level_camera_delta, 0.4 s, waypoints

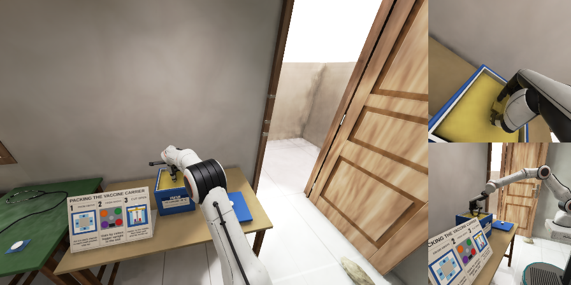R -273 670 760, -1 100 0, -18 0 98, 22, tips 21 36 177, 21 96 178, 10 62 92, -14 59 83, -31 57 75. Base. Camera 899, 0 47 88, 100 0 0

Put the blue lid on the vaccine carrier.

R501489500500500500506t500494500i500508500m499499509r500499509l500499507 B500500500
